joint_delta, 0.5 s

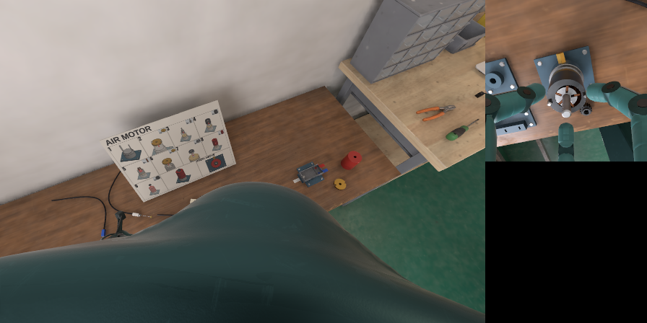R joints -94 -1 117 -10 -78 -167, 76 349 115, 0 -1 -100, -19 -98 0, 52, tips 0 -34 152, 29 17 153, -30 17 153. Torso joints 727. Base. Camera 91 9 840, 44 6 -90, 14 -99 0

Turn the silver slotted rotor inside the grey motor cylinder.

R499500501498500503485t500508500i493496500m507496500 B500500500
